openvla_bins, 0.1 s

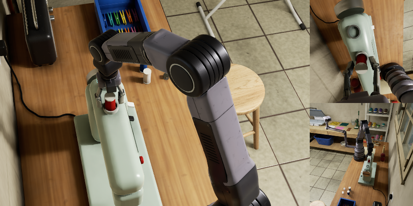R -113 -7 1089, -5 57 82, 97 -18 18, 42. Camera 1202, 5 -56 -82

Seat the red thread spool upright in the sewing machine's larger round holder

128 123 120 128 128 128 172
